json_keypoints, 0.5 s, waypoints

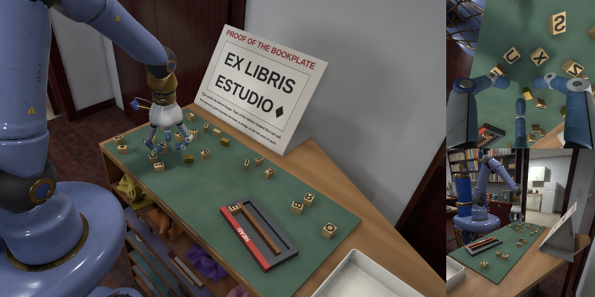R 417 92 64, 0 -1 -100, 100 2 0, 40, tips 0 -28 133, 24 14 133, -24 14 132. Base. Camera 55 -555 642, 51 59 -62, 77 -64 4
{"arm": {"points": [416.8, 93.4, 184.3, 387.2, 91.5, 64.2, 447.2, 92.7, 64.3], "thumb": [0.0, -27.8, 133.0], "index": [24.2, 14.3, 132.8], "middle": [-24.2, 14.3, 132.3]}, "base": [0.0, 0.0, 0.000]}

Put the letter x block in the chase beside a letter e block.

{"arm": {"points": [415.6, 151.1, 169.3, 387.0, 159.8, 49.3, 444.5, 142.6, 49.3], "thumb": [0.0, -27.7, 133.0], "index": [24.7, 14.6, 132.9], "middle": [-24.5, 14.7, 132.9]}}
